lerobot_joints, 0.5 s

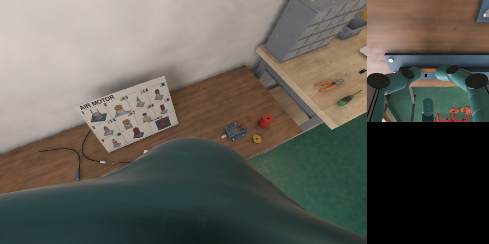R joints -105 34 49 8 -50 -166, -110 488 40, -26 -17 -95, 8 -98 16, 42, tips 0 -20 153, 19 11 153, -39 23 153. Torso joints 727. Base. Camera 91 9 840, 44 6 -90, 14 -99 0
{"j1.pos": -105.3, "j2.pos": 33.8, "j3.pos": 49.2, "j4.pos": 7.8, "j5.pos": -49.8, "j6.pos": -165.6, "grip.pos": 28, "thumb_x.pos": 0.0, "thumb_y.pos": -20.4, "thumb_z.pos": 153.1, "index_x.pos": 18.6, "index_y.pos": 10.7, "index_z.pos": 152.8, "middle_x.pos": -39.4, "middle_y.pos": 22.8, "middle_z.pos": 152.6, "t1.pos": 726.7, "forward.pos": 0.0, "left.pos": 0.0, "turn_left.pos": 0.0}

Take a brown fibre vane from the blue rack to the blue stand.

{"j1.pos": -106.8, "j2.pos": 30.2, "j3.pos": 56.4, "j4.pos": -0.3, "j5.pos": -52.5, "j6.pos": -151.2, "grip.pos": 18, "thumb_x.pos": 0.0, "thumb_y.pos": -17.6, "thumb_z.pos": 152.2, "index_x.pos": 14.6, "index_y.pos": 8.8, "index_z.pos": 151.6, "middle_x.pos": -39.7, "middle_y.pos": 22.9, "middle_z.pos": 152.6, "t1.pos": 726.7, "forward.pos": 0.0, "left.pos": 0.0, "turn_left.pos": 0.0}
